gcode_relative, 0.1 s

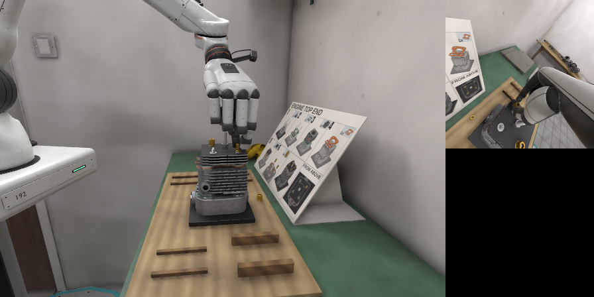R 626 123 1007, 1 0 -100, 50 -87 0, 5, tips 21 48 176, 22 86 178, 9 62 105, -14 57 94, -30 56 84. Base. Camera 686 -410 1144, -18 94 -28, 98 18 -1

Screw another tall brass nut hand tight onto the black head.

G91 G1 X0.5 Y0.0 Z0.1 A0.0 B0.0 C-2.8 S0.1
M100 (thumb) 0.1 1.7 -0.5
M100 (index) 0.1 -2.0 -0.5
